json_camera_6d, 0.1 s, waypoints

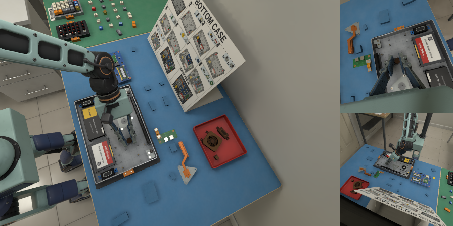R -149 94 604, 14 78 62, -92 33 -20, 20. Camera 632, 8 -37 -92
{"arm": {"position": [-0.149, 0.094, 0.604], "rotation": [0.356, 0.541, -0.762, -0.924, 0.325, -0.201], "gripper": 0.020}}

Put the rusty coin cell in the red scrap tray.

{"arm": {"position": [-0.149, 0.094, 0.604], "rotation": [0.349, 0.546, -0.761, -0.928, 0.314, -0.201], "gripper": 0.016}}
